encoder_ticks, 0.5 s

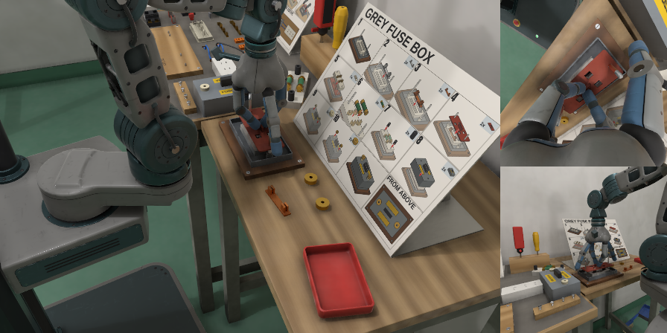R joints 30 -39 -17 130 0 66 20, 437 -45 65, 0 0 -100, 98 -19 0, 0, tips 0 -8 158, 102 0 154, 0 10 158, -103 0 153. Torso joints 455. Base. Camera 29 -737 633, 37 66 -65, 87 -49 0
2387,1602,1857,3532,2052,2801,2277,0,0,-8,158,102,0,154,0,10,158,-103,0,153,455,0,0,2048

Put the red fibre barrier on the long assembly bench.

2374,1614,1827,3405,2057,2959,2272,0,0,1,153,98,0,155,0,-2,151,-98,0,155,455,0,0,2048
